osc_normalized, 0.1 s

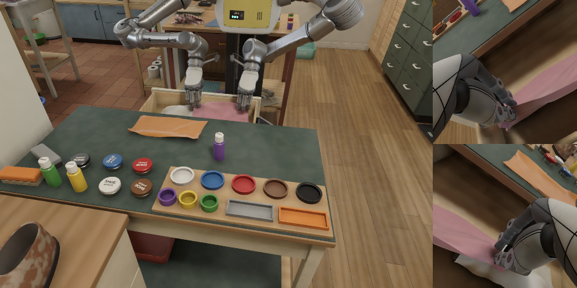R 500 -167 769, 0 3 -100, 100 -6 0, 1, tips 17 42 134, 25 59 135, 6 61 136, -11 54 131. L 499 20 768, 0 -4 -100, -100 5 0, 0, tips 17 -43 136, 26 -56 136, 6 -56 136, -11 -52 132. Base. Camera 1506 62 1376, -77 -11 -63, -15 99 0

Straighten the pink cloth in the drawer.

[-0.023, 0.004, -0.015, 0.000, 0.000, 0.000, 1.00, 0.000, 0.000, 0.000, 0.000, 0.000, 0.000, 0.002, -0.011, -0.001, 0.000, 0.000, 0.000, -0.022, -0.003, -0.021, 0.000, 0.000, 0.000, 1.00, 0.000, 0.000, 0.000, 0.000, 0.000, 0.000, 0.000, 0.000, 0.000, 0.000, 0.000, 0.000, 0.000, 0.000, 0.000]
